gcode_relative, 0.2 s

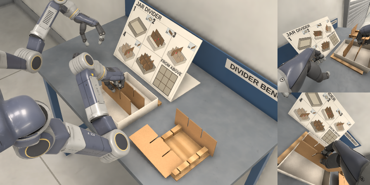R 510 -23 119, 7 -8 -99, 99 -8 8, 0, tips 15 39 125, 24 53 125, 6 53 126, -10 43 57, -22 41 52. L 601 234 162, -17 -41 -89, -82 57 -11, 41, tips 15 -19 124, 21 -75 125, 4 -75 125, -12 -76 122, -27 -78 109. Base. Camera -67 -786 1074, 47 51 -72, 74 -68 0

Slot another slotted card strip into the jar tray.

T1 G91 G1 X0.1 Y0.2 Z-4.7 A-0.2 B0.6 C0.5 S0.0
